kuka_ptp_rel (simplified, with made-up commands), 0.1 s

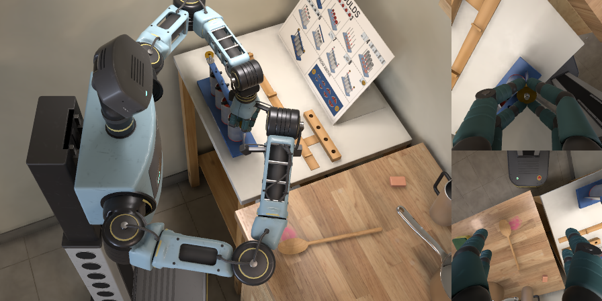R joints 85 17 -65 100 89 -114 -8, 411 -17 268, 0 0 -100, 0 100 0, 112, tips 19 -66 131, 19 66 131, -19 66 131, -19 -66 131. L joints 60 69 -64 136 -99 96 -54, 344 224 137, 0 0 -100, -48 -88 0, 1, tips 19 7 130, 19 -9 130, -19 -7 130, -19 9 130. Torso joints 773. Base. Camera 276 -747 1550, 1 53 -85, 100 -1 0

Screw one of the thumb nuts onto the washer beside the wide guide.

L: PTP_REL {A1 0.10, A2 -0.10, A3 -0.11, A4 -0.02, A5 -0.02, A6 0.00, A7 -10.82}
L: GRIP(0.0)
L: SET_thumb({thumb_x -0.1, thumb_y 1.1, thumb_z 1.2})
L: SET_index({index_x 0.0, index_y -1.0, index_z 0.5})
L: SET_middle({middle_x 0.0, middle_y -1.0, middle_z 0.5})
L: SET_ring({ring_x 0.0, ring_y 1.2, ring_z 0.1})
